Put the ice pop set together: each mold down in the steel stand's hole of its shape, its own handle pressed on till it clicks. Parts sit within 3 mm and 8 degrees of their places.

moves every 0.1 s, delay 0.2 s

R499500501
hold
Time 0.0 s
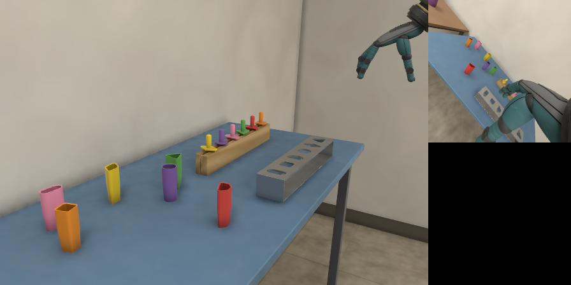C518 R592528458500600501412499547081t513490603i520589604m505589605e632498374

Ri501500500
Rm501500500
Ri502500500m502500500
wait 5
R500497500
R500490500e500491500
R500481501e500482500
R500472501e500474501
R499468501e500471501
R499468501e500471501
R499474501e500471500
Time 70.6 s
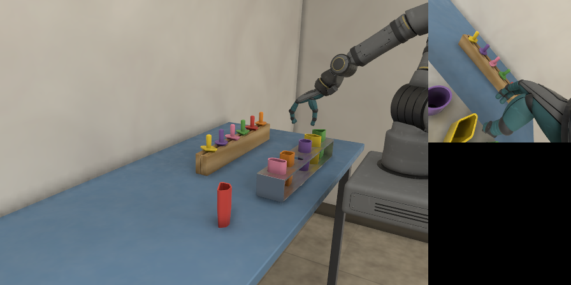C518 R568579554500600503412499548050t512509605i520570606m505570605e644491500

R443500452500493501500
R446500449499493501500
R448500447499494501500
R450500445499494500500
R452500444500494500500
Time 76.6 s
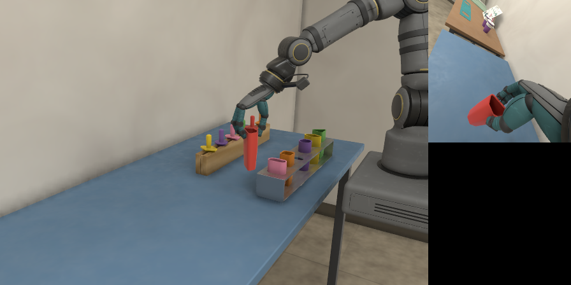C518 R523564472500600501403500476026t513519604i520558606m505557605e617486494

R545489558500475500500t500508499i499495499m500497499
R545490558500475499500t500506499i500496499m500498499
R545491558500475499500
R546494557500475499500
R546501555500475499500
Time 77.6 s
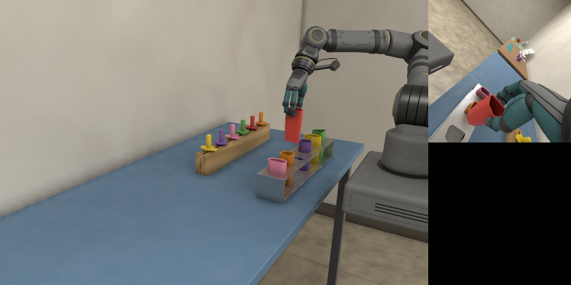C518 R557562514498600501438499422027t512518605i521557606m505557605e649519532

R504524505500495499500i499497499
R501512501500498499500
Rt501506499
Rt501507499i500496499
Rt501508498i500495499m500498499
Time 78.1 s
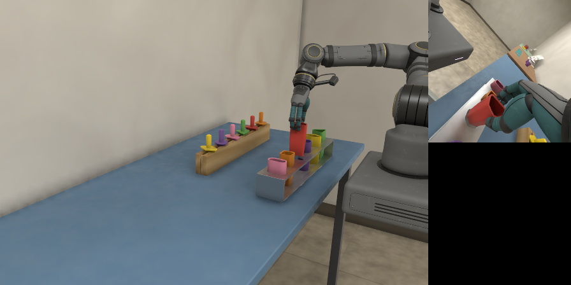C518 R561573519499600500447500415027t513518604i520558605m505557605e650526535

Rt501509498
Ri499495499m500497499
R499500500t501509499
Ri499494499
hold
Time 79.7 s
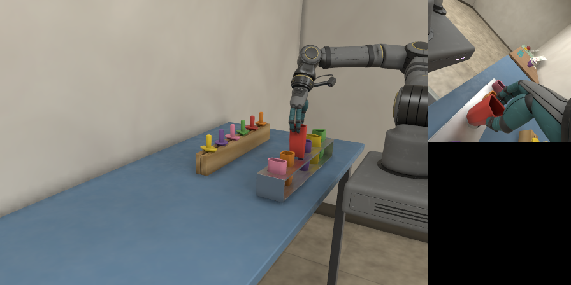C518 R560574519501600500449500414027t512518605i520557606m506557605e648526536

R500528500
R500530499
R499527499
R499522500
R499516500t501507499
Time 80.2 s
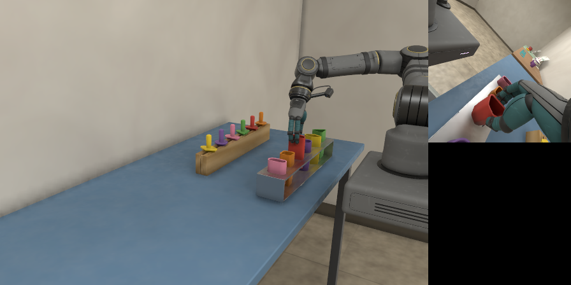C518 R560584519501600499451500413027t513518605i521558606m506557605e647529537

R499511501t501506499
Rt500502500i500499500m500499500
Rt500499500i500501500m500501500
Rt500499500
Rt500498500i500502500m500502500
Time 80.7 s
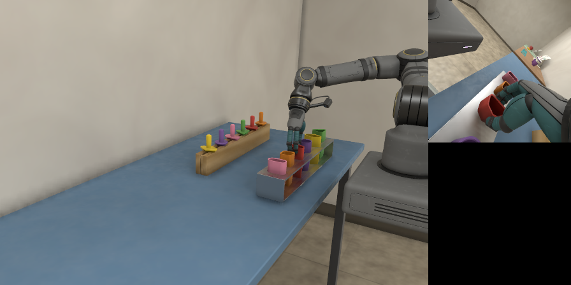C518 R560590519501600499451500413027t513518605i521558606m506557605e646531538

Rt500498500i500503500m500503500
Rt500495500i500506500m500506500
Rt500495500i500507500m500507500
hold
Rt500499500i499503500
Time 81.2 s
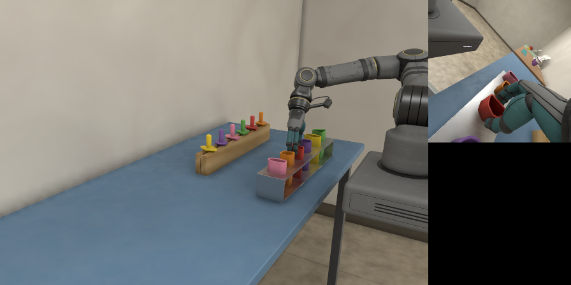C518 R560591519501600500451500413036t512514605i521563606m506562605e646531538

hold
hold
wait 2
Re498492498
Re494473492
R500500500e488456486
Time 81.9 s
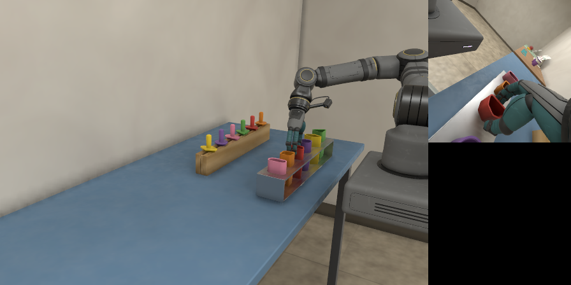C518 R560591519501600499451500413042t512512605i520567606m506566605e646531538

Re482446480
Re478446476
Re475449473
Re472454472
Re470458470
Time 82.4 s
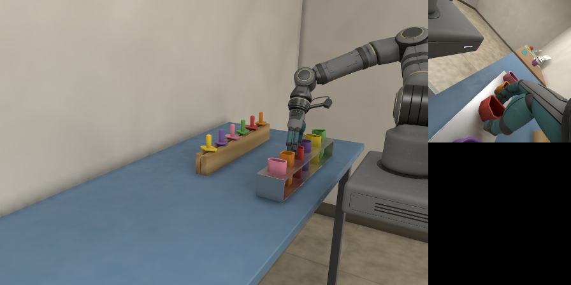C518 R560591519502600499451500413042t512512605i520567606m506566605e642516533

Re468463470
Re467467469
Re467472469
Re471479473
hold
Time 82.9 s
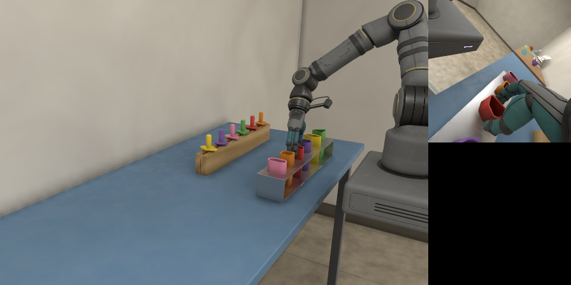C518 R560591519502600499451500413042t512512605i520567606m506566605e630500522

hold
R500499501
hold
hold
hold
R496486501500501500500t500505500i500495500m500495500
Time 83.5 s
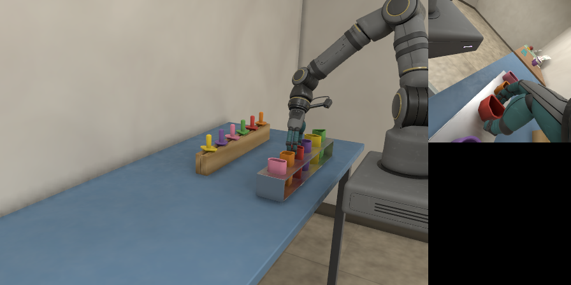C518 R560590519501600500451500413042t512512605i520567606m506566605e623495515

R489474502500503500500t500506500
R471468506500507500500i500494500m500495500
R452472510500512500500t501508499i500496499m499497499
R437479514500515501500t500501500i500498500m500499500
R430485516500518501500
R427489517500519501500
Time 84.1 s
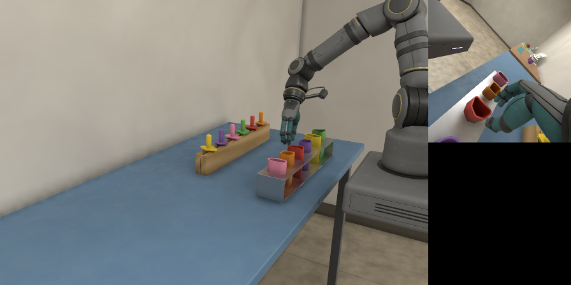C518 R553582520501600500445501416030t513518605i520561606m506561605e621493512

R426490517500519501500t500499500
R426491517501519501500
R427491516501519502500
R427492517501519502500
R429494517501518502500
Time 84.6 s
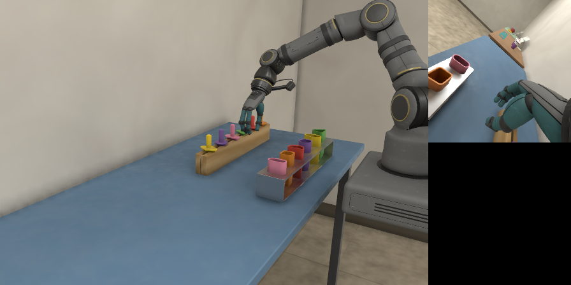C518 R525577527501600499427500432030t513518605i520560606m506561605e608500519

R438498515501516501500
R450502511501513501500
R468503507501509501500
hold
hold
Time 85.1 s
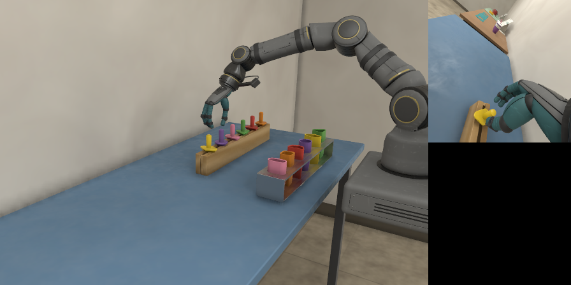C518 R498575533500600500413500451030t513518605i520560606m506561605e589512520

hold
hold
R500506500
R499512501
R499520501
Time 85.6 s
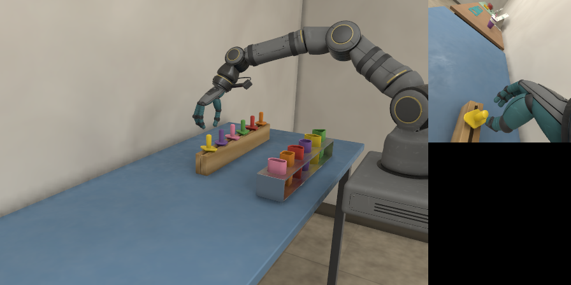C518 R495576534499600500411500454030t513518605i520560606m506561605e588513520

R499525501
R500529500
R501530500t500503500i500496500m500497500
R501526500t500505500i500493500m500492500
R501520500t500505500m500495500
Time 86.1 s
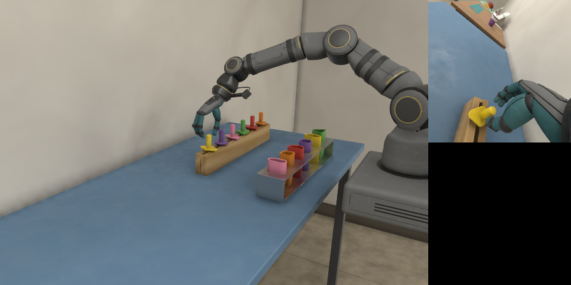C518 R495584534499600500411500454030t513518605i520560606m506561605e587516521

R501512500t500505500i500493500m500495500
R500507500t500504500m500495500
Rt500504500
Rt500502499i500498499m500499499
Rt500508498i500496498m499497498
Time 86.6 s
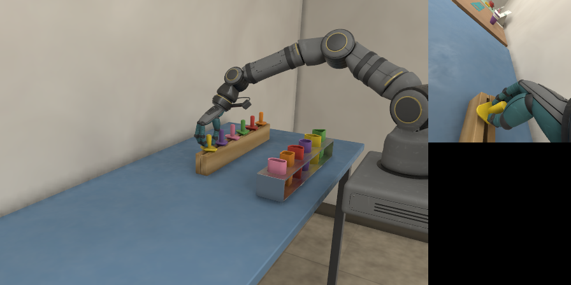C518 R495591533499600500411500454014t513525605i520551606m506551605e586519522

Rt501509497i499493498m499497498
Rt501506499i499494499m500498500
Rt501505499m500498500
Rt501506498i499494498
hold
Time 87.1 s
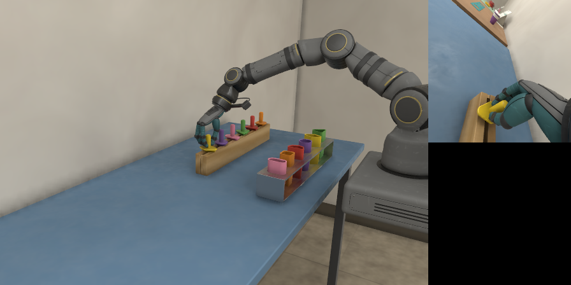C518 R495591533499600500411500454010t512527604i520549606m505550604e586519522

R501499500t501505499i499496499m500499500
Rt501504499
Rm500500499
Rt502503500i500497499
Rm500501500
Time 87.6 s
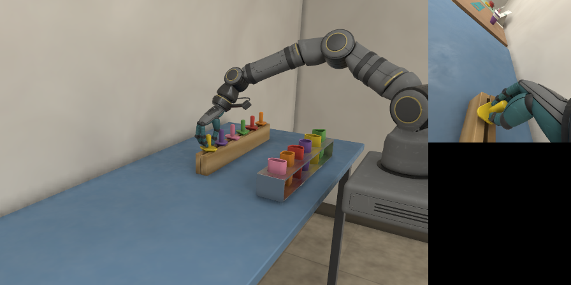C518 R495591533499600500411500454010t512527604i520549606m505549605e586519522

Rt502502500
Rt501502499
R501491501t501501499i499498499
R501477501
R501460501
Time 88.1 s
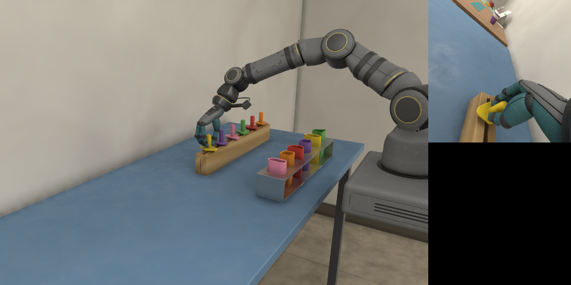C518 R495591533499600500411500454011t513526604i520549606m505550604e586518522

R501448500t501505499i500497499m500499500
R511445502
R529449506499501500500
R550460509499502500500t500504499i499497499
R564472511499503500500t500505499i499496499
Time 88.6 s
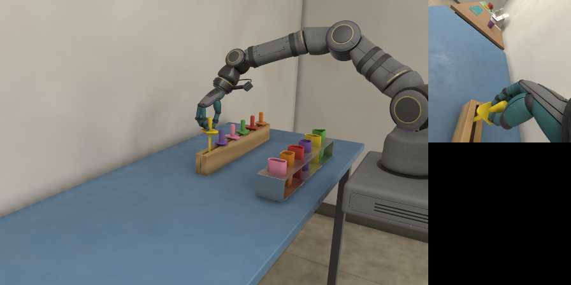C518 R498573534499600501411500454010t513527604i521549605m505550605e591510519

R571483512499503500500
R573490513499503500500t501505499m500499500
R573494513498503500500t501505499i499495499
R575495513498503499500m500498499
R576495512498503499500t501504499m500499499
